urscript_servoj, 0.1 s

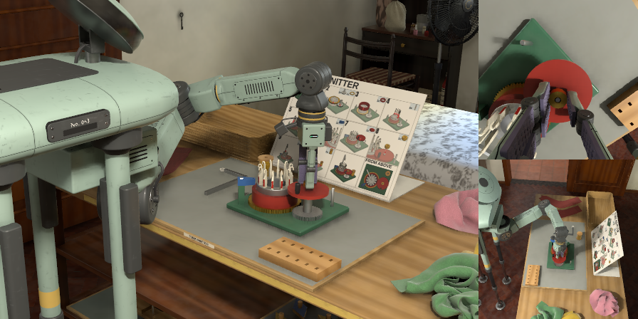R joints -36 105 70 104 70 105 150, 652 -148 122, 0 0 -100, -69 -73 0, 22. Torso joints 581. Base. Camera -648 -1124 763, 69 64 -34, 68 -73 1
servoj([-0.6267, 1.8340, 1.2236, 1.8225, 1.2144, 1.8245, 2.6099])
rq_move(208)
set_torso([0.581])
set_base([0.000, 0.000, 0.0000])

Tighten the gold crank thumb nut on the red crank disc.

servoj([-0.6203, 1.8147, 1.2092, 1.8223, 1.2292, 1.8453, 2.7642])
rq_move(175)
